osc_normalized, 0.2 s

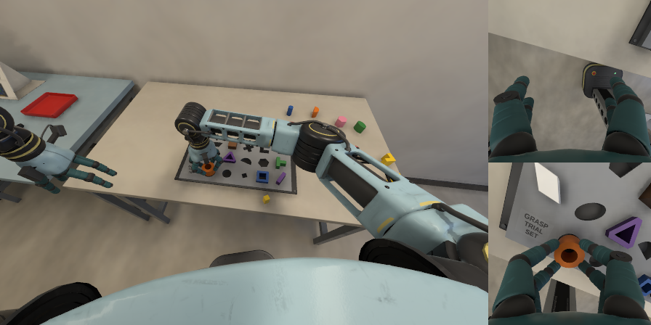R 454 84 55, 0 0 -100, 27 -96 0, 27, tips 19 -22 131, 19 21 130, -19 21 130, -19 -22 131. L 378 399 164, 0 0 -100, 0 -100 0, 112, tips 19 66 131, 19 -66 131, -19 -66 131, -19 66 131. Base. Camera 124 -6 561, 55 -7 -83, -13 -99 0

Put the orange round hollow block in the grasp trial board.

[0.002, 0.000, -0.003, -0.010, 0.037, 0.000, 0.79, 0.000, 0.000, 0.000, 0.000, 0.000, 0.000, 0.000, 0.000, 0.000, 0.000, 0.000, 0.000, 0.000, 0.000, 0.000, 0.000, 0.000, 0.000, -1.00, 0.000, 0.000, 0.000, 0.000, 0.000, 0.000, 0.000, 0.000, 0.000, 0.000, 0.000, 0.000, 0.000, 0.000, 0.000]
